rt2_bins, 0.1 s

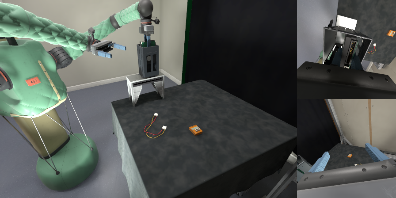R 692 120 1157, 98 -9 -15, -10 -99 -8, 110. L 754 382 1135, 1 1 -100, 71 -71 0, 26. Camera 1125 -499 1325, -34 78 -53, 93 37 -5

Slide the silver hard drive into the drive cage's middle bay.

0 128 128 128 128 128 128 0 128 128 125 128 128 128 254
